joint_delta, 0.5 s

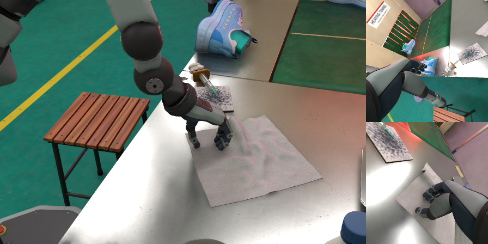R joints 132 -4 -40 128 -36 26 -8, 438 -352 13, 0 0 -100, 97 -23 0, 30, tips 13 18 104, 18 60 105, 4 60 105, -10 61 102. L joints 159 -5 60 105 51 -23 19, 434 -49 235, 0 0 -100, -100 0 0, 81, tips 13 10 103, 18 -89 104, 3 -89 105, -11 -90 102. Torso joints 630. Camera 130 -946 543, 32 75 -58, 90 -43 -5

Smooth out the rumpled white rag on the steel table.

R498503500504499506495501t500500500i500500500m500500500r500500500 L500500500499500500500500
